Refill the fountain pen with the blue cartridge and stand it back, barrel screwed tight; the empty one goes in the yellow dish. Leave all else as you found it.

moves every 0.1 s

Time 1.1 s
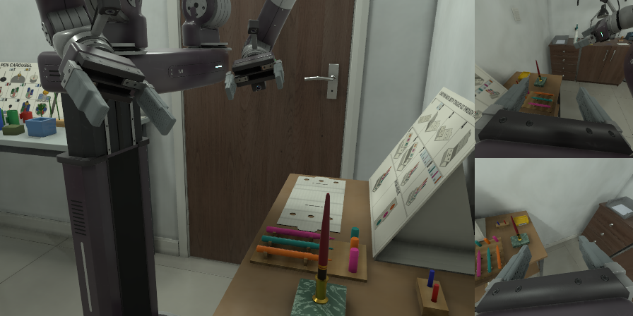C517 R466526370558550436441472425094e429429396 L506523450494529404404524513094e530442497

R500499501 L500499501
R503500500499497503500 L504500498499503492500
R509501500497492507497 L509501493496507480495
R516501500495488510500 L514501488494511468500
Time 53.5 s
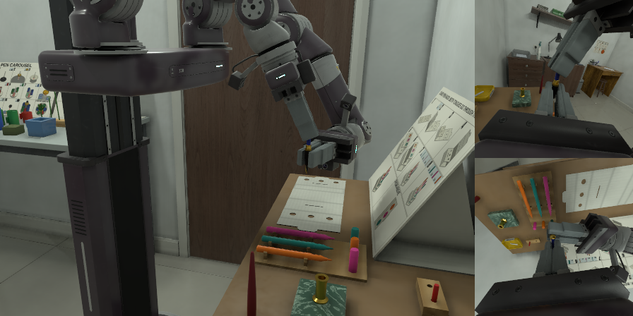C517 R528543415541591491522500598005e481423425 L527550413441501420420500559011e526496485

R500505501
hold
R499501500
R499498500
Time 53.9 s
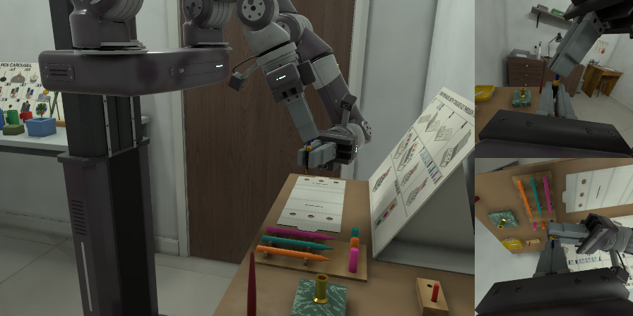C517 R528543415540591491522500598005e482424425 L527550413441501420420500559011e526496485

R499498500 L499497500499500500500
R499498501500499500519
L499499501
hold
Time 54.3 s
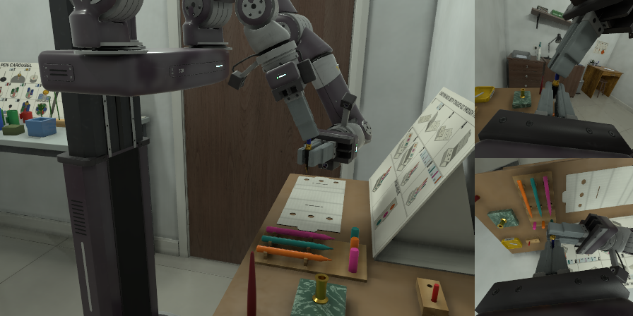C517 R528542415540591491521500598005e481423425 L527549413441500420420500559011e526496485

hold
hold
hold
hold
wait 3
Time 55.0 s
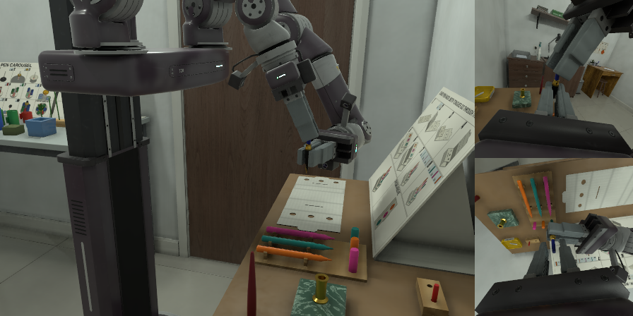C517 R528542415540591491521500598024e481423425 L527549413441500420420500559011e526496485

R498486499500501500505
R495476495500502500506
R488481484501506501500
R481491472501511502503
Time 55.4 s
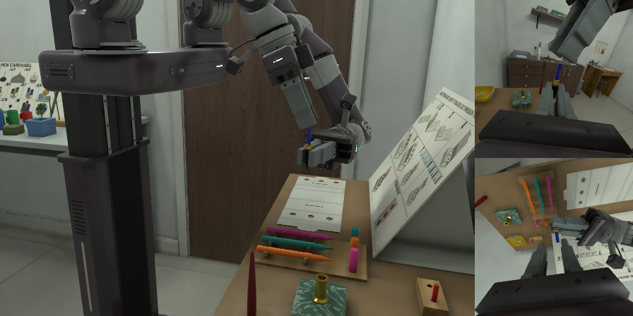C517 R526536411540591490525499597030e475418425 L527549413441500420420500559011e526496485

R478504465501513503500
R476515462501514504504
R476522461501514504500
R476525461501514504505
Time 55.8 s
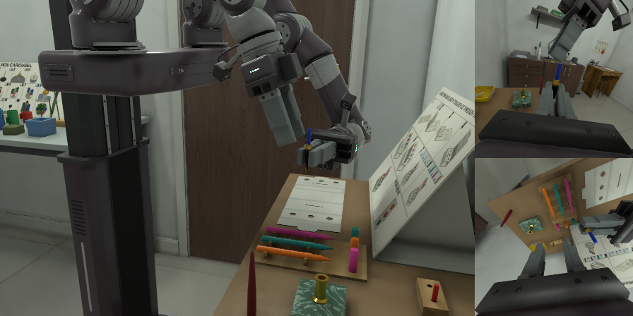C517 R516541396532593485544499590037e475421416 L527549413441500419419500559011e526496485

R475526463501515504500
R475526463501515503504
R475526463501514503500
R474527464501514503504
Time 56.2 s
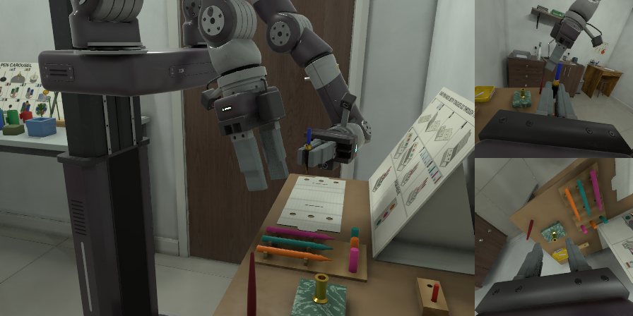C517 R506553380524595482563499578046e478430403 L527549413441500419419500559011e526496485

R475527464501514503500
R477525467501514503500
R485514480501509502500
hold
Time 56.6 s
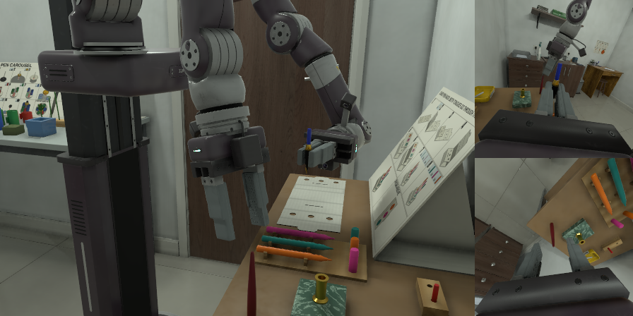C517 R497563367517597482575499566050e477439391 L527550413441500419419500559011e526496485

R498499500
hold
R500503500500500501493
R505519494505500505500
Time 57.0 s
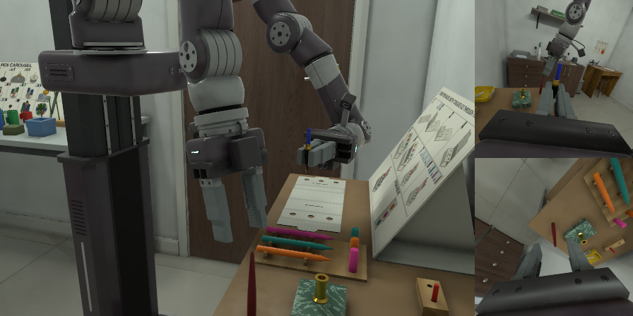C517 R497564367516597481576500565050e477439391 L527549413441500420420500559011e526496485

R509535490511500509484
R508542491512500510500
R505541494511500509494
R502532498506500506500
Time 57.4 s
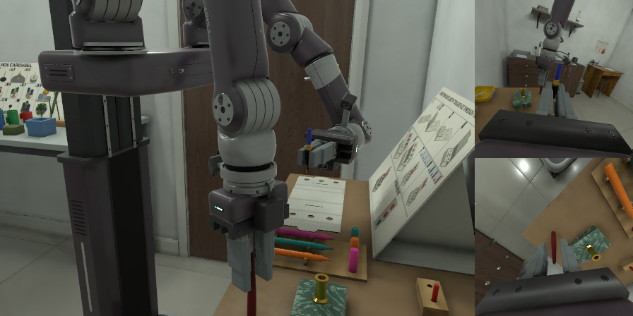C517 R500582363502600498576500565028e484457382 L527550413441500419419500559011e526496485

R500522501502500502500
R499510502
R499502501
hold
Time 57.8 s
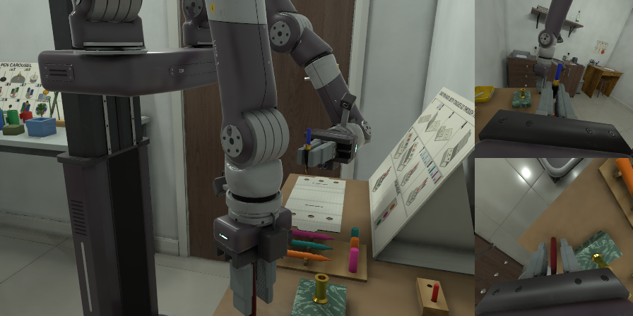C517 R500588363500600500576500565028e486463381 L527549413441500420420500559011e526496485

hold
R500498501500500500472
hold
hold
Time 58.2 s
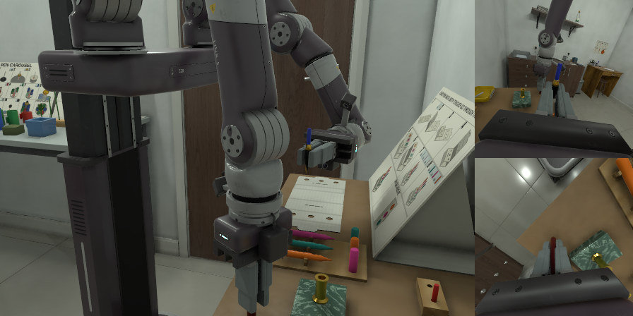C517 R500588363500600501576500565011e486463381 L527549413441500420420500559011e526496485

hold
R499496501
R500480502
R500463504500498500500
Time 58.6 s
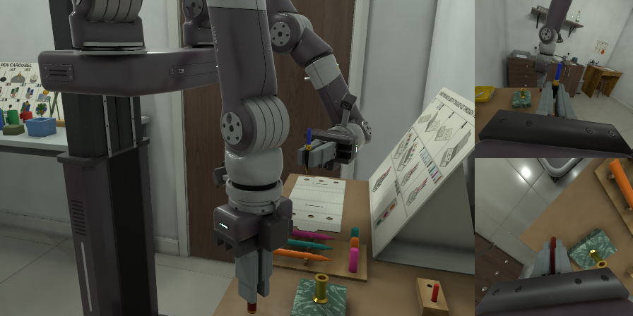C517 R501582363500600500575500566011e485460381 L527550413441500420420500559011e526496485

R503458510500494500500
R507460517500490501500
R511462524500486501500
R513465529501482500500
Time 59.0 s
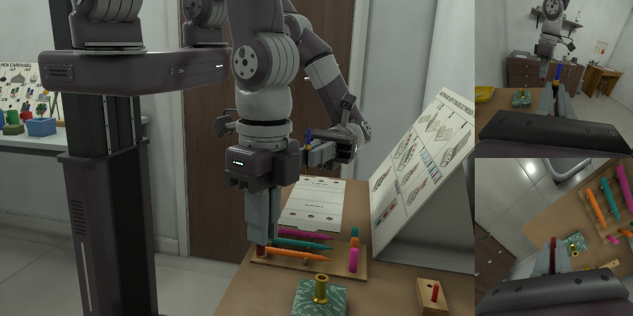C517 R505565370500600499563501578011e484444390 L527549413441500420420500559011e526496485

R514466531501481500500
R514466531501481500500
R513466531501480500500
R514466531501481500500
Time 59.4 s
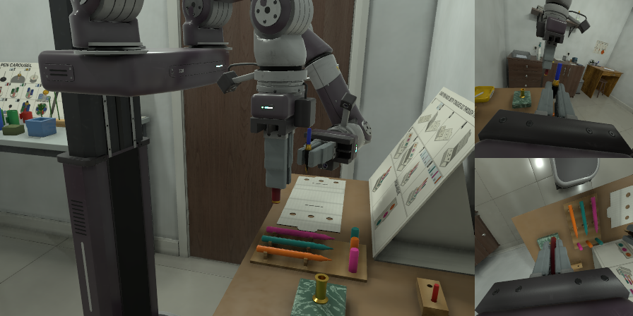C517 R511550383500600499537500593011e484431402 L527549413441500420420500559011e526496485

R514466531501481501500
R514466531501480501500
R514466530501481500500
R513467531501481500500
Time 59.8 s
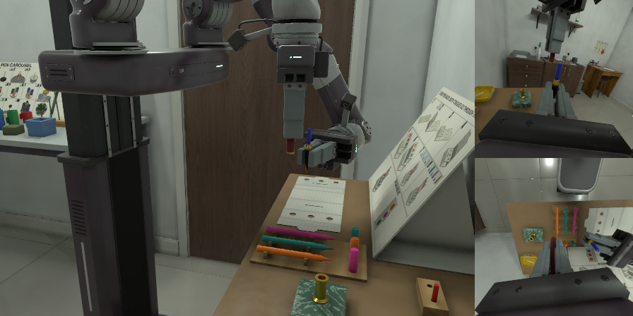C517 R518536396500600499509501600011e481422413 L527549413441500420420500559011e526496485

R514472531501481500500
R515478532501480500500
R516488533501481500500
R515497532501482500500
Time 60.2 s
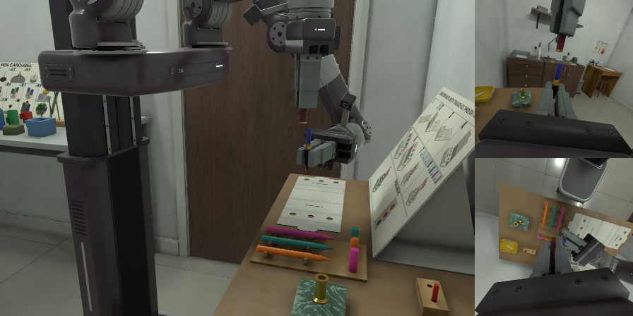C517 R525528409499600500479500598011e480417422 L527549413441500420420500559011e526496485

R510503522501487500500
R506506512500493499500
R502505506
hold
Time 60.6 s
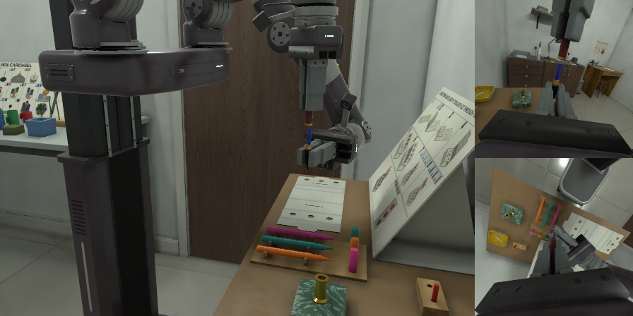C517 R528530414500600500470500595011e483419425 L527549413441500420420500559011e526496485

hold
hold
R500501501
R502503502
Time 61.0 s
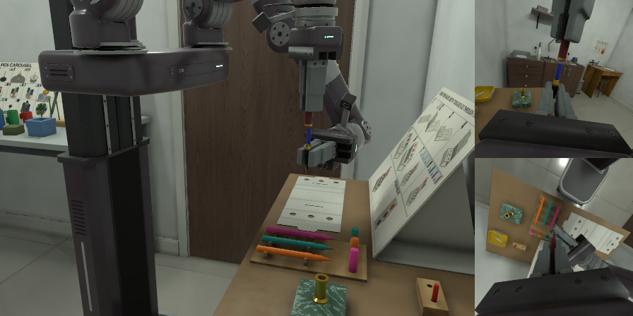C517 R528531414500600500470500595011e483419425 L527549413441500420420500559011e526496485

R502508502
R500512501
R500514501500500500500
R499513501
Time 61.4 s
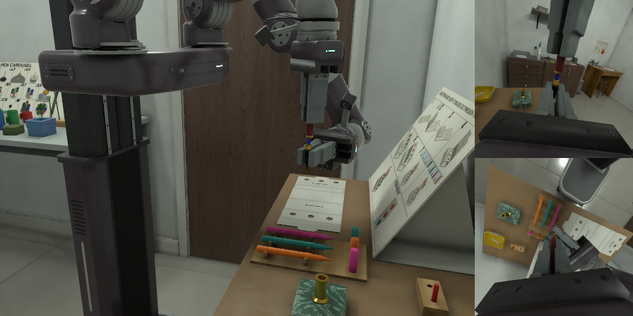C517 R528537415500600500470500595011e486422424 L527549413441500419419500559011e526496485

R499509501
R499505501500500500514
hold
R499500500500496500488
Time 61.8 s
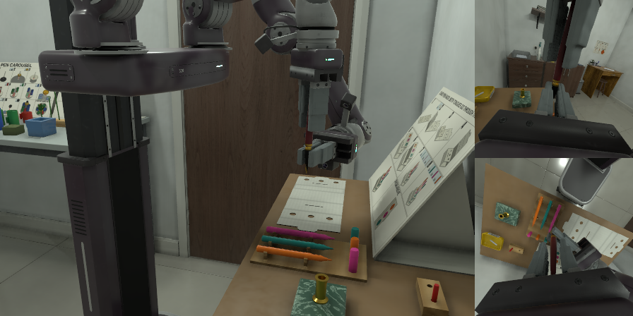C517 R528539415499600500469500595024e488424424 L527549413441500420420500559011e526496485

R499500500500478499500
R499500500500458499507
R498499500499450500500
R498499500499449500500
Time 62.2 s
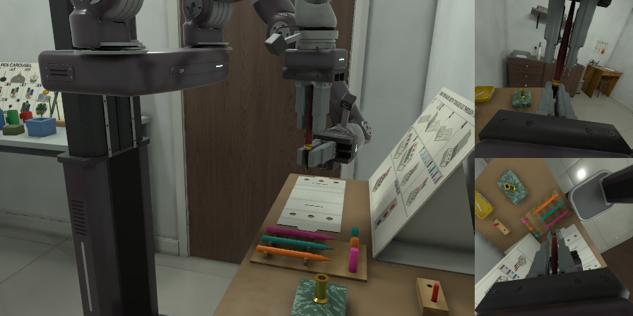C517 R528539415500600500419500559020e488424424 L527549413441500420420500559011e526496485

R499499501500448500500
R499500501500448499500
R499500500499448499500
R498499500499449499500
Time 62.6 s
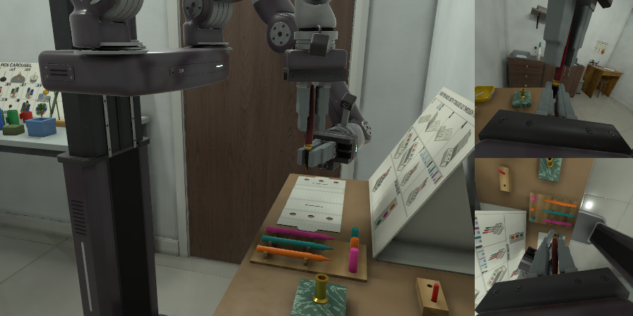C517 R528539415500600500402500482020e488424424 L527549413441500420420500559011e526496485

R498499500499448500500
R498499500499448500500
R499499501500448500500
R499500501500452500500
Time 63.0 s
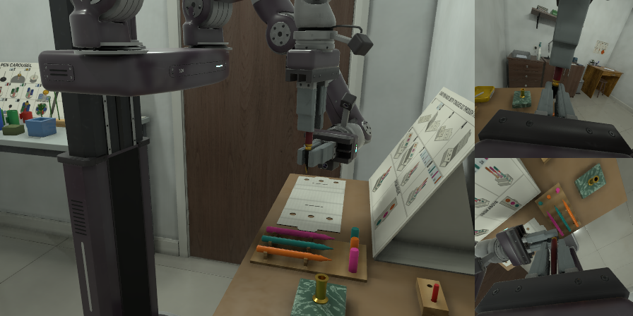C517 R528539415499600500444500417020e488424424 L527549413441500420420500559011e526496485

R499500500500471499500
R499499500500490499500
R499499501500499500500
R499499501500501500480
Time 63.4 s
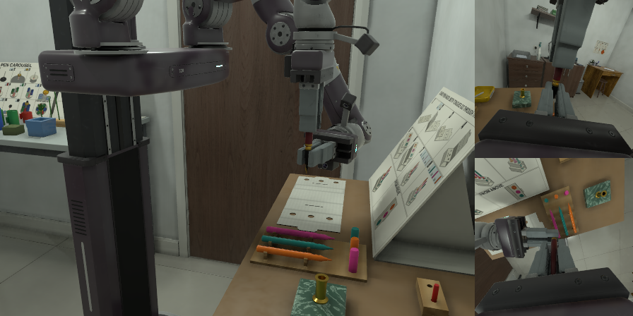C517 R528539414500600500459500409019e488424424 L527549413441500420420500559011e526496485

hold
hold
hold
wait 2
R499499501500523500500
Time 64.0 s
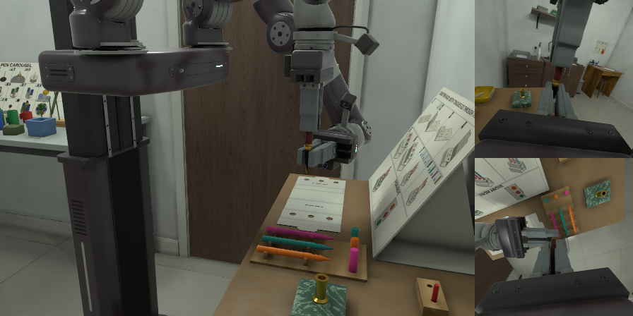C517 R528539414500600500454500411011e487424424 L527549413441500420420500559011e526496485

R499499501500546500500
R499499501500553500500
R499499501501554500500
R499499501501554500500
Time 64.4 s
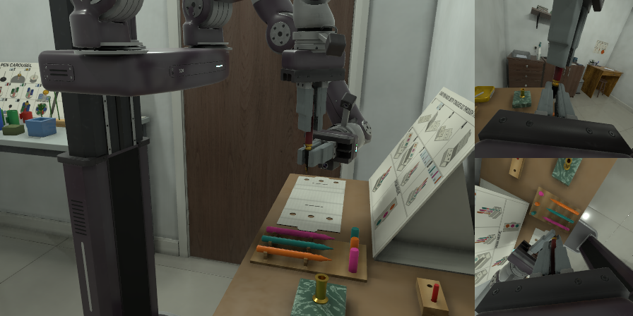C517 R528539414500600500404500473011e487424424 L527549413441500420420500559011e526496485

R499499501501553500500
R500499501501554500500
R500499501501555500500
R500499501501554499500
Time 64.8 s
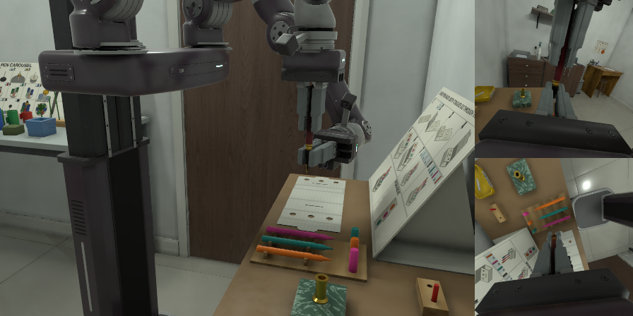C517 R527539414499600499416500554011e488424424 L527549413441500419419500559011e526496485

R500499501501554499500
R500499501501554499500
R500499501501555499500
R500499501501554499500
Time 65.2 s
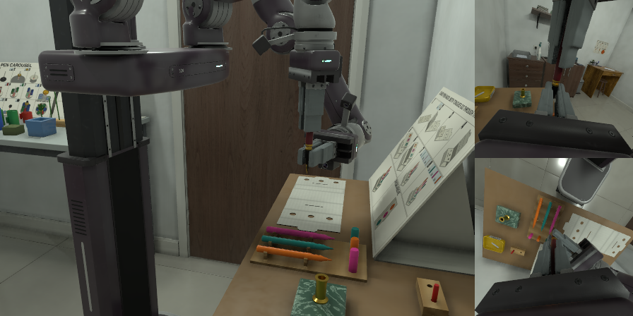C517 R527540415499600500483500599011e488424424 L527549413441500419419500559011e526496485

R500499500501554499500
R500499500500554500500
R500499500500553500500
R500499501500553499500
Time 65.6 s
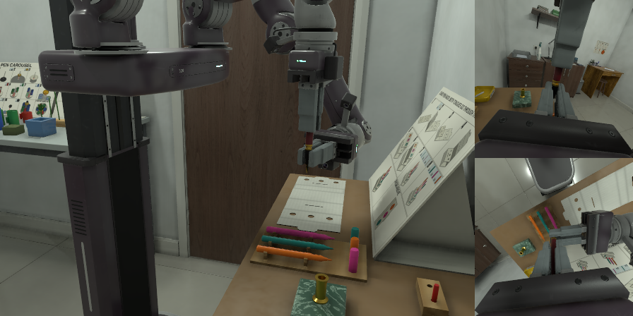C517 R527540414499600500562501578011e488424424 L527549413441500419419500559011e526496485

R500499500500555499500
R500499500500554499500
R500499500500554499500
R500499500500553499500
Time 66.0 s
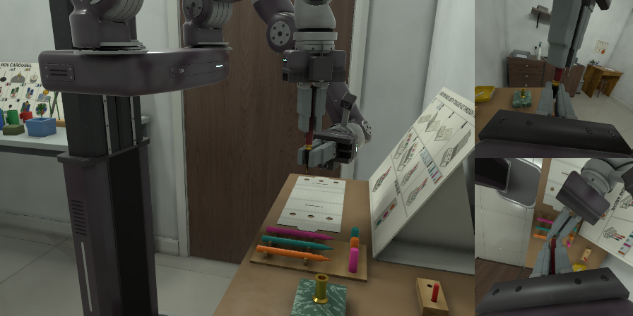C517 R527540415499600500600501507011e488424424 L527549413441500419419500559011e526496485

R500499500500554499500
R500499500500555499500
R500499500500555499500
R500499500500553499500
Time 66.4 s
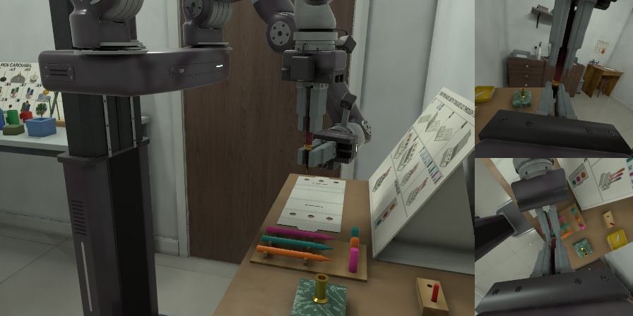C517 R528540414499600500571501430011e488424424 L527549413441501419419500559011e526496485

R499499500500553499500
R499499501500554499500
R499499501500550500515
R500499501500530500508
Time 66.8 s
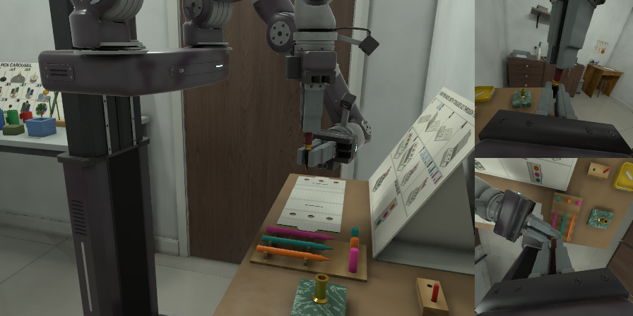C517 R528540415499600500504500400026e488424424 L527549413441500420420500559011e526496485

R500499500500510499500
hold
hold
hold
